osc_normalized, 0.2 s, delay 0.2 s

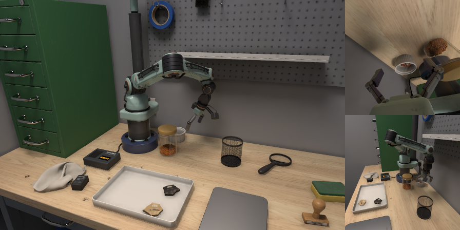R 233 82 98, -35 9 -93, -26 -97 0, 92. Camera 518 -853 530, -36 86 -36, 93 37 -2

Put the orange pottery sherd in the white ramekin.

done
